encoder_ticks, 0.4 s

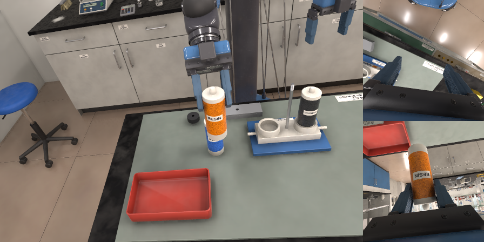R joints 20 28 79 7 -56 -9, 738 -430 249, 77 -17 -62, 21 98 0, 47. L joints -27 26 89 0 -115 27, 519 -12 196, 0 0 -100, 0 100 0, 94. Torso joints 816. Camera 1149 -540 594, -74 7 -67, 24 96 -17
2275,2369,2950,2131,1409,1946,47,1736,2340,3064,2048,740,2360,94,816

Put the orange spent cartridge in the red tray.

2324,2441,2820,2165,1462,1902,37,1736,2340,3065,2048,739,2360,94,816
